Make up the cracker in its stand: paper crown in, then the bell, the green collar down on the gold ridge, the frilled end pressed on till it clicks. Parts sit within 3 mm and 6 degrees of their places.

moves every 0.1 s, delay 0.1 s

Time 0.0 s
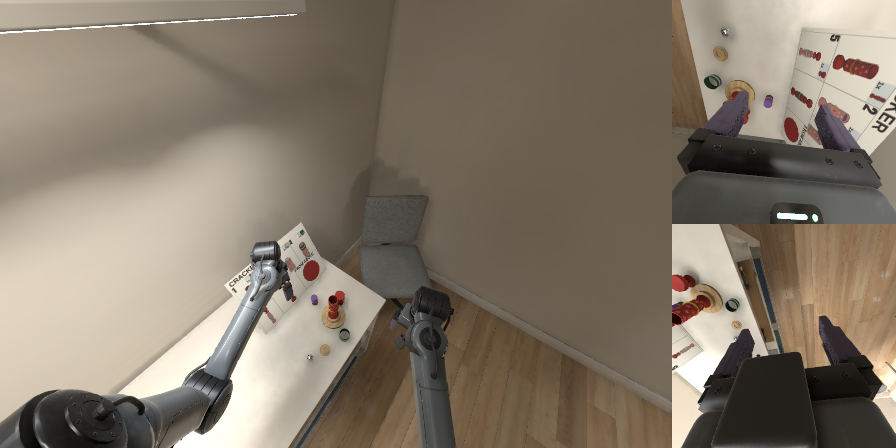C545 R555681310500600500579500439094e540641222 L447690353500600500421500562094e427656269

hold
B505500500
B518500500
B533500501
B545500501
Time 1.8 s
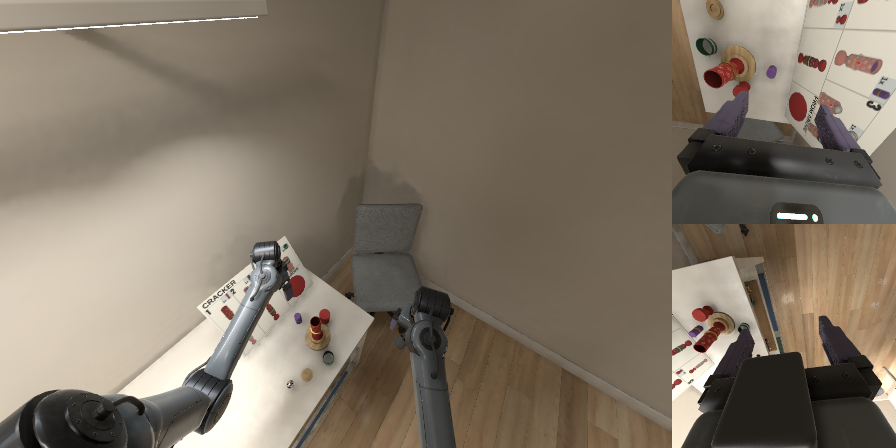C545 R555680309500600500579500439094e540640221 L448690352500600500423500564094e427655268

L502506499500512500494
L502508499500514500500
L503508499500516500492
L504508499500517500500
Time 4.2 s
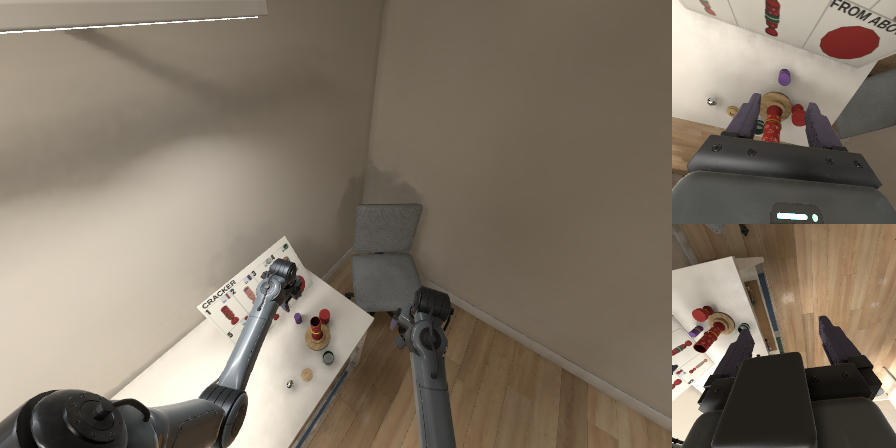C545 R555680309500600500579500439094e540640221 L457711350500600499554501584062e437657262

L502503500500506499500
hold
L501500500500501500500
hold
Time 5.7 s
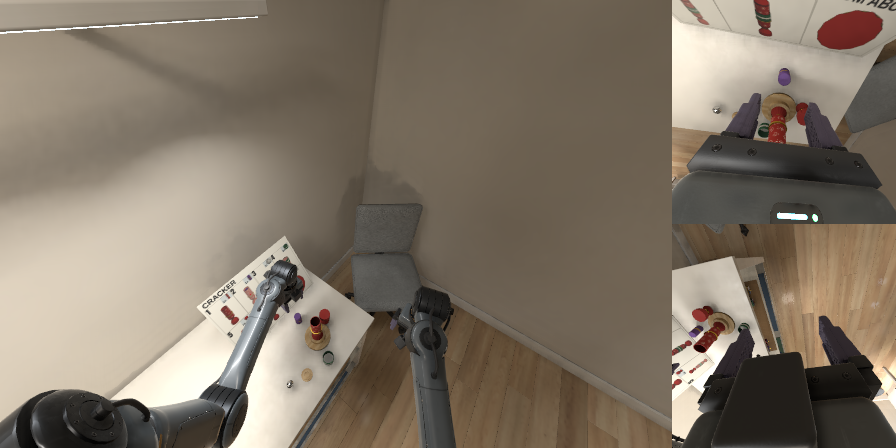C545 R555680309500600500579500439094e540640221 L458714350500600499563501578062e438657262

L499527499
L499532500
L499536501501500500496
L500537500
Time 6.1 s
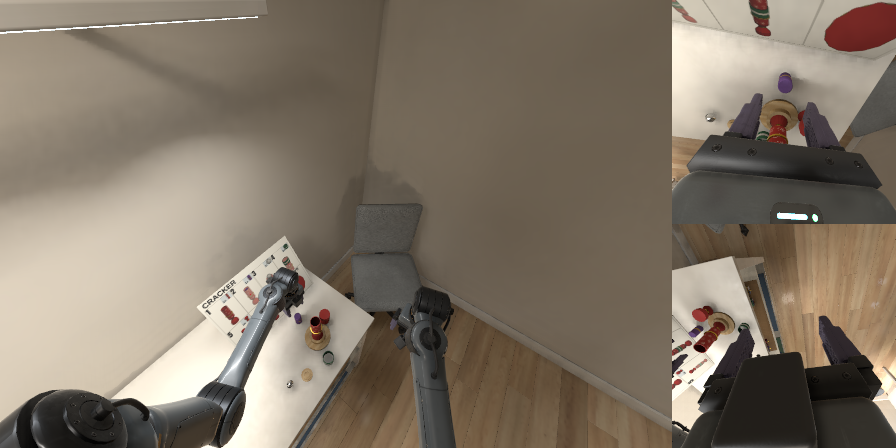C545 R555680309500600500579500439094e540640221 L457725349500600499563501578058e436657263

L500535500e501498508
L500530500
L500525500500500500497
L499519500
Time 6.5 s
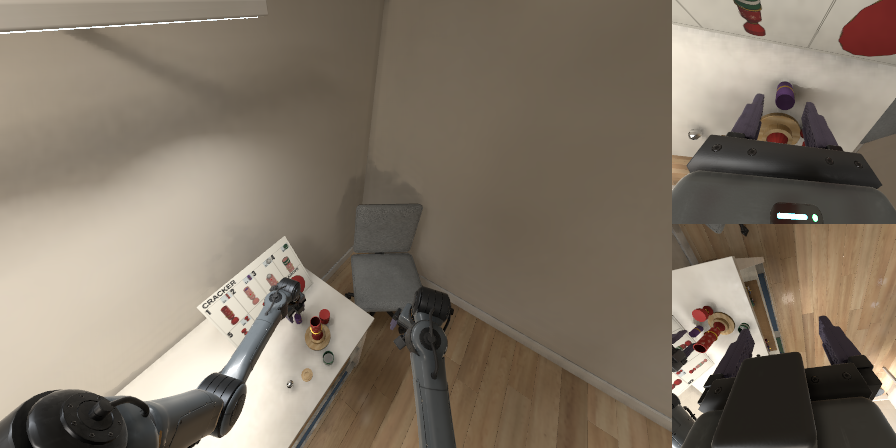C545 R555680309500600500579500439094e540640221 L457741350500600499563501578054e436656267

L500513501
L500507501
hold
hold
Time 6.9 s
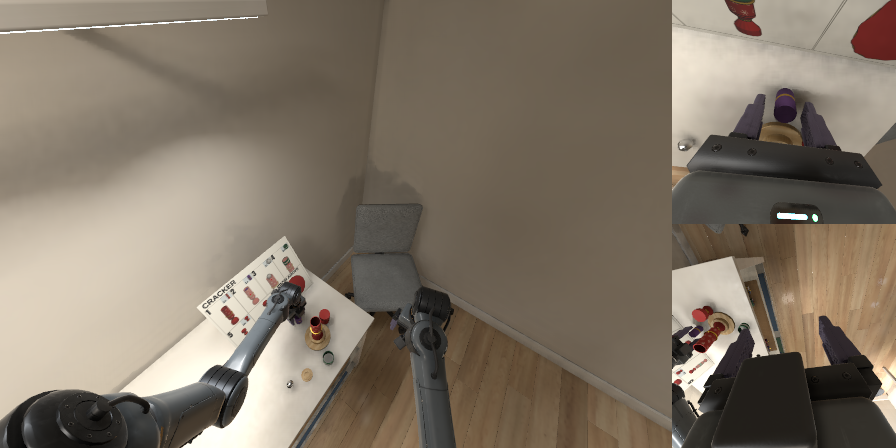C545 R555680309500600500579500439094e540640221 L457747350500600499563501578051e436655270

L500500499
L500500499500500500497
L501500500
L503500500
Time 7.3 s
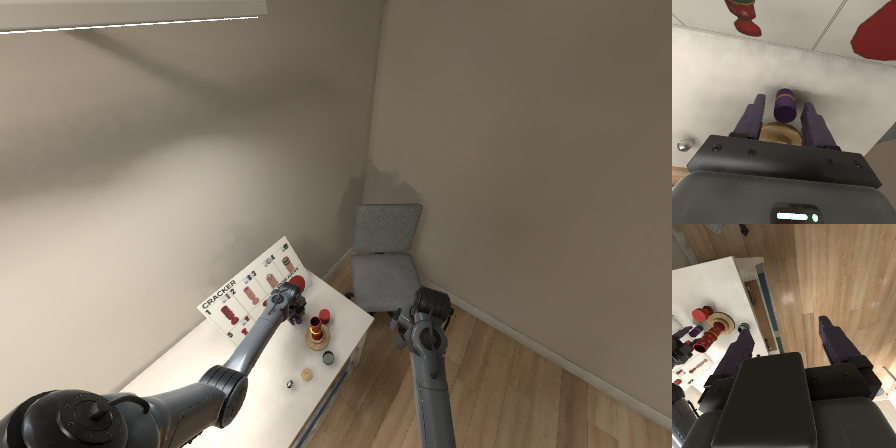C545 R555680309500600500579500439094e540640221 L457747350500600499563501578051e436655270

hold
hold
L500500500500500500497
hold
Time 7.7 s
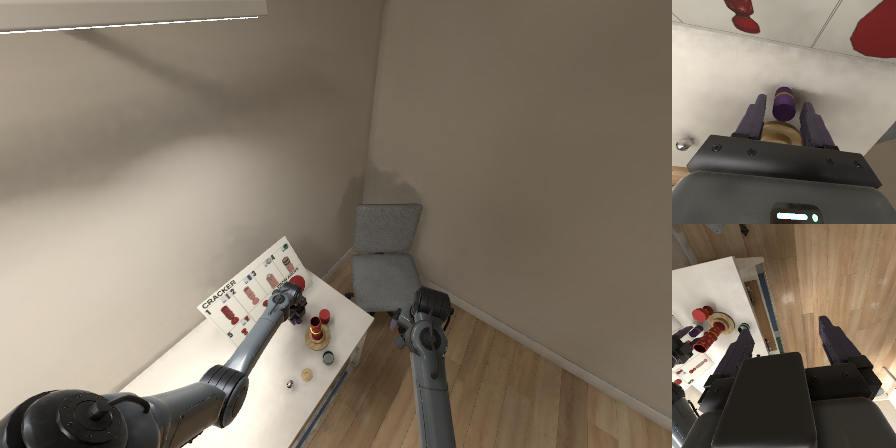C545 R555680309500600500579500439094e540640221 L458747350500600499563501578045e436655270

L500500500500500500497
hold
L500499500500500500497
hold
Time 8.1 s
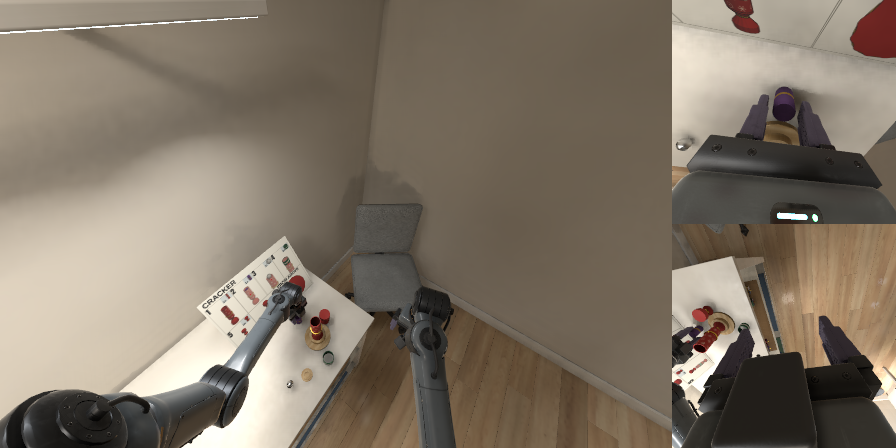C545 R555680309500600500579500439094e540640221 L458747350500600499563501578039e436655270

L500500500500500500497
hold
L500500500500500500497
hold
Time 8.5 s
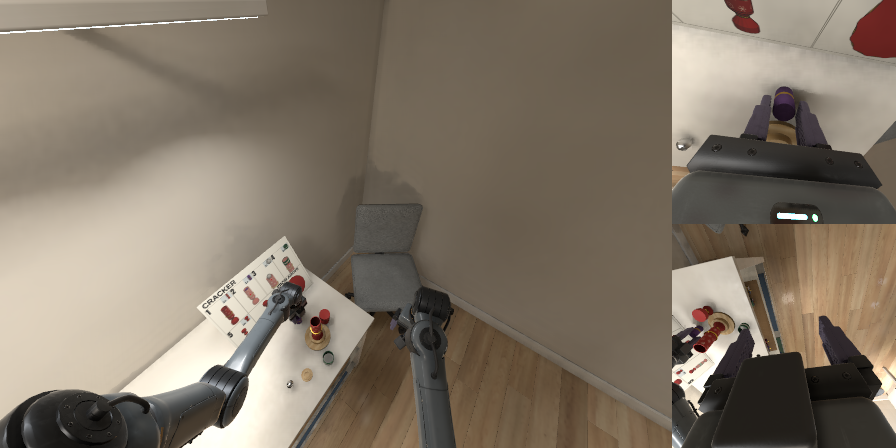C545 R555680309500600500579500439094e540640221 L458747350500600499563501578033e436655270

L500500500500500500497
hold
L500500500500500500497
hold
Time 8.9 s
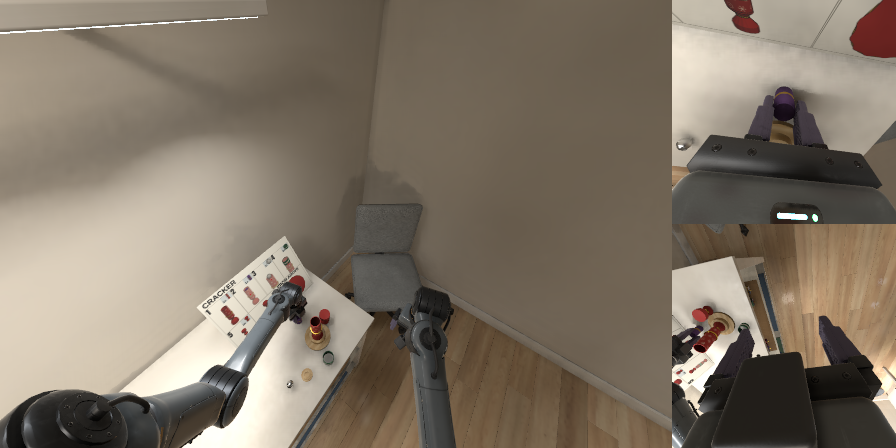C545 R555680309500600500579500439094e540640221 L458747350500600499563501578029e436655270

L500500500500500500497
L500496500500500500497
L500489500500500500497
L500481500500500500497
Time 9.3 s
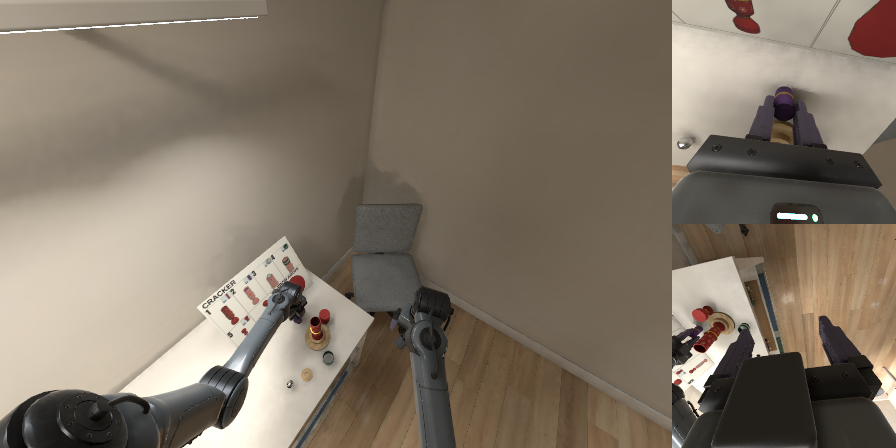C545 R555680309500600500579500439094e540640221 L458746350500600499563501578029e436655270

L500474499500500500497
L501469499500500500497
L503467498500500500497
L504466498500500500497
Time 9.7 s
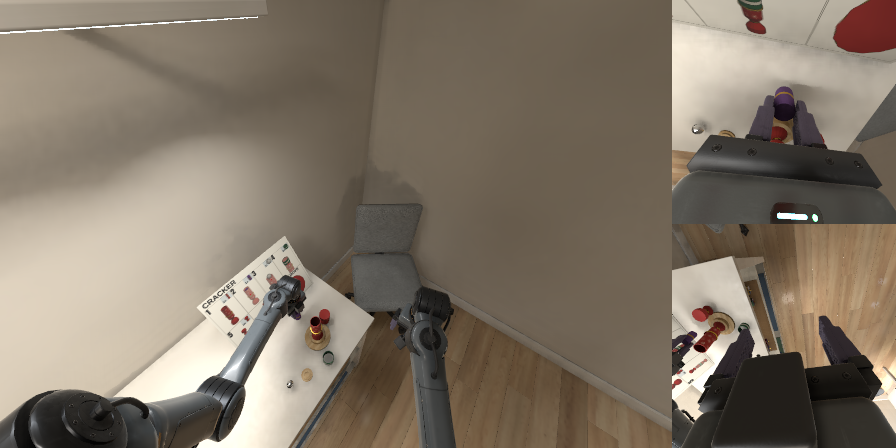C545 R555680309500600500579500439094e540640221 L458733349500600500563500578029e435656265

L504465498499500500497
L506465496499500500497
L508466495500500500497
L508466494500500500497
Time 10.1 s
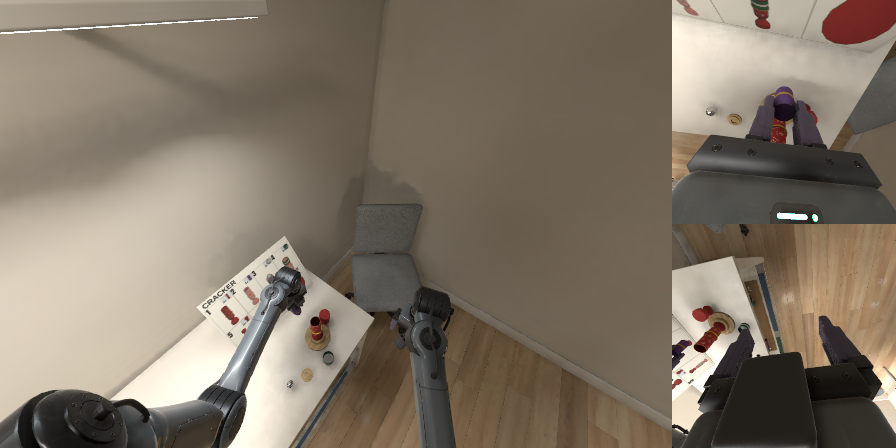C545 R555680309500600500579500439094e540640221 L461717348500600500563500578029e437657261

L508466494499500500497
L512470492499500500497
L517475488500500500497
L522485483
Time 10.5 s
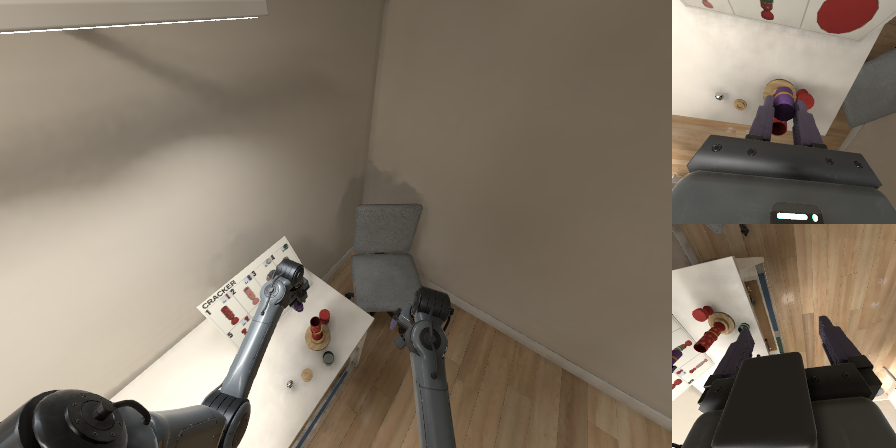C545 R555680309500600500579500439094e540640221 L465703345500600500563500578029e440657259

L525495480e498502491
L524500481
L521502483
L517502488
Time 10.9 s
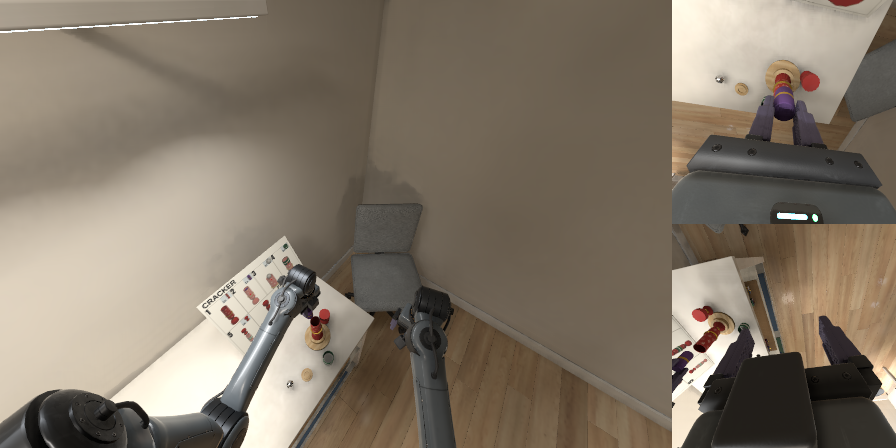C545 R555680309500600500579500439094e540640221 L476701336500600500563500578029e439658255

L512502492
L507501496
hold
hold
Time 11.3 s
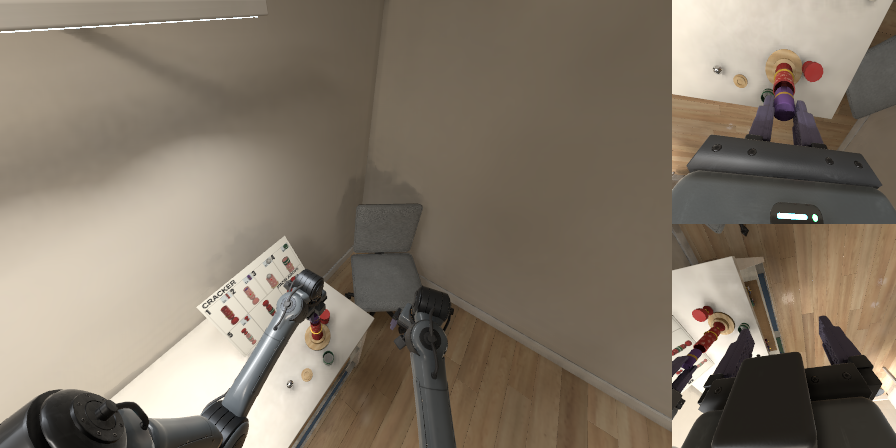C545 R555680309500600500579500439094e540640221 L480701333500600500563500578029e439658253

hold
L500502499
L501505499
L501509499
L500511500
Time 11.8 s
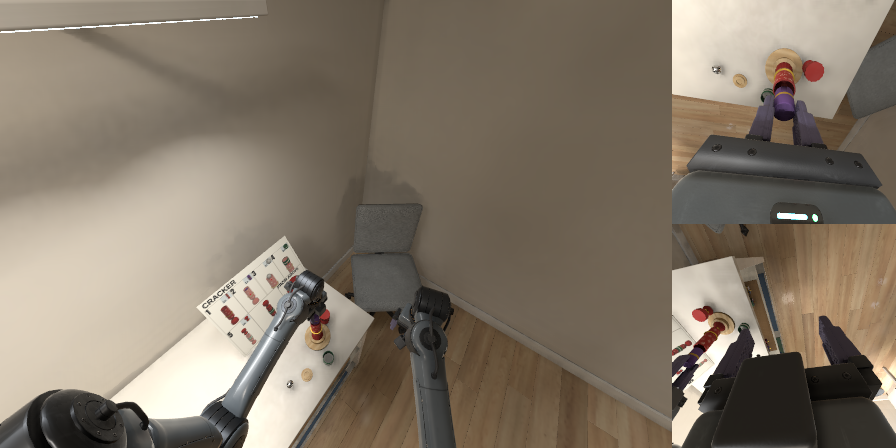C545 R555680309500600500579500439094e540640221 L481703333500600500563500578029e439658253

L499513501
L500514501
L500515500
L500514500
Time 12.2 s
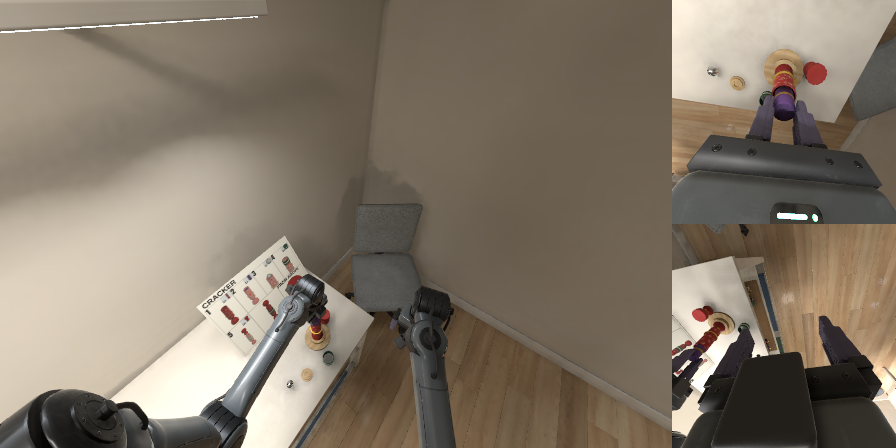C545 R555680309500600500579500439094e540640221 L481709333500600500563500578029e439658253

L500512500
L500510500
L500507500
L500505500
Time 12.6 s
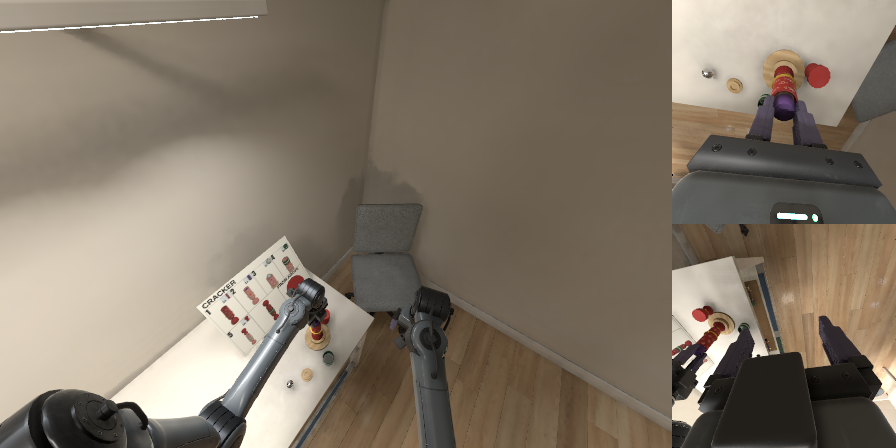C545 R555680309500600500579500439094e540640221 L481714333500600500563500578029e438658253

L500503500
hold
hold
L500500500500500500518
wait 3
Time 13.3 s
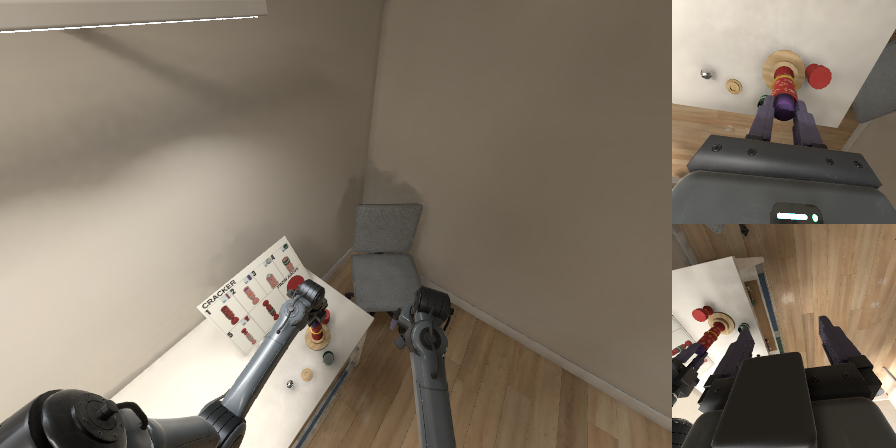C545 R555680309500600500579500439094e540640221 L481715333500600500563500578029e438658253

hold
hold
hold
hold
L497495496500499500500
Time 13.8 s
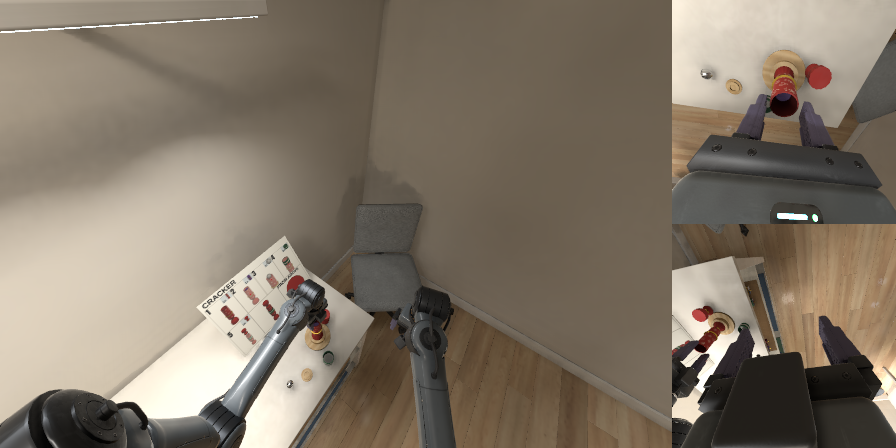C545 R555680309500600500579500439094e540640221 L481715333500600500563500578047e438658253

L494491491500497500500
L489491483500495500500
L486493476500493500500
L485499471500492500500
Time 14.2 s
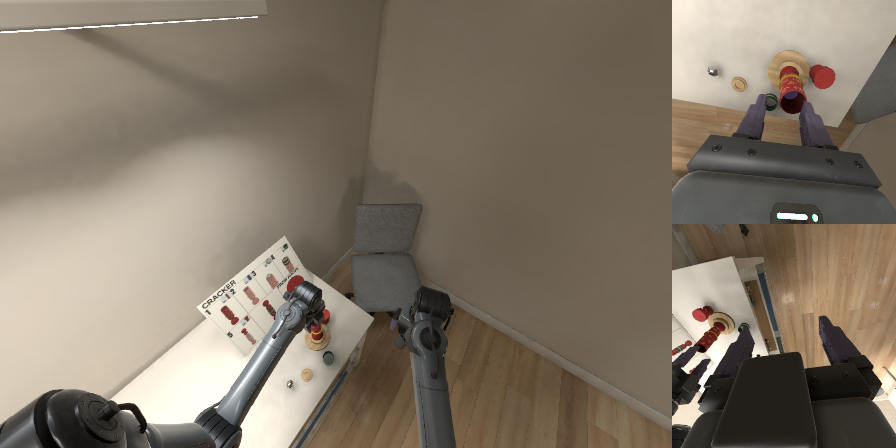C545 R555680309500600500579500439094e540640221 L478712329500600500559500581047e436659248

L485504468499492500500
L484510468499492500500
L484516471500492500500
L484521474500492500500
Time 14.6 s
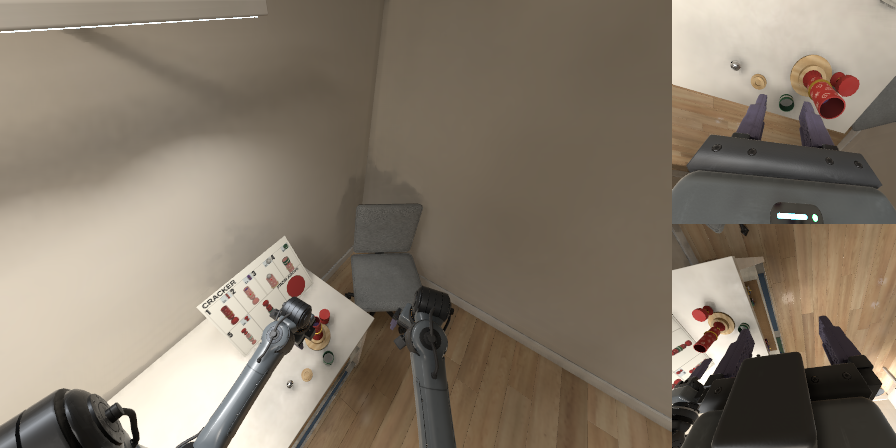C545 R555680309500600500579500439094e540640221 L471713315500600499549500587047e429658235

L485523475500492500500
L487524476500492500500
L487525475500493500500
L487524475500493500500
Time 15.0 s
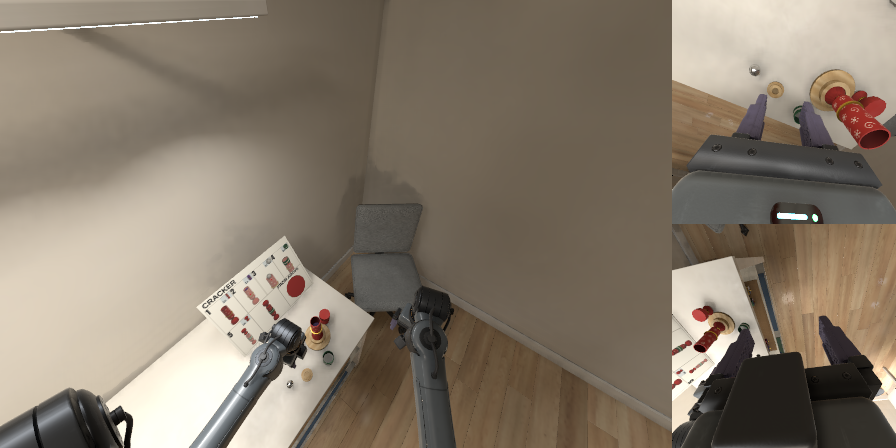C545 R555680309500600500579500439094e540640221 L464723304500600500537500593047e423656224

L486524475500493500500
L487527478500493500500
L489530481500494500500e500495488
L493533488500497500500e505499497
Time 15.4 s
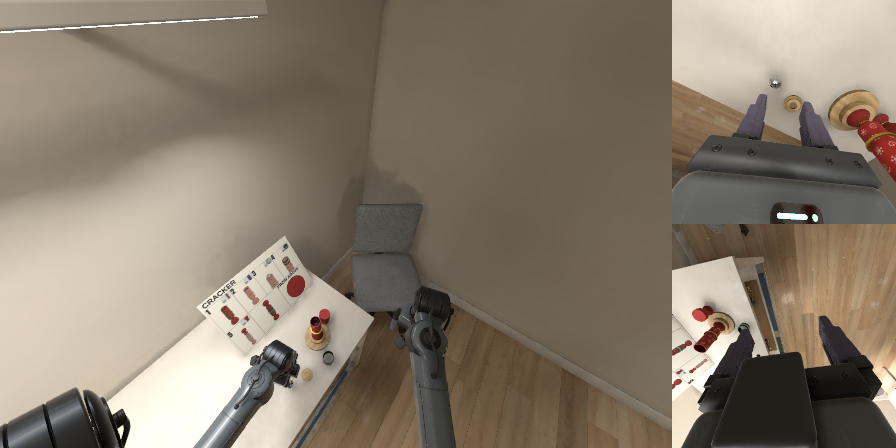C545 R555680309500600500579500439094e540640221 L459735293500600500527500596047e419653216

L497535495e507503506
L498532500e506505510
L500526500e505504510
L500518500500499500500e504503508
